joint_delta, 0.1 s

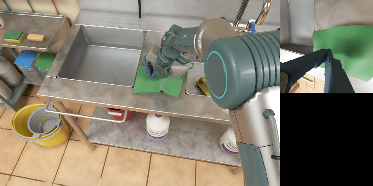R joints -19 58 74 -150 -40 10, 687 310 920, 8 37 -93, -22 -90 -38, 0. Torso joints 263. Camera 162 234 1623, 52 13 -85, 17 -98 -4

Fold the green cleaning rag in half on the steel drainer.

R500500500500501501501
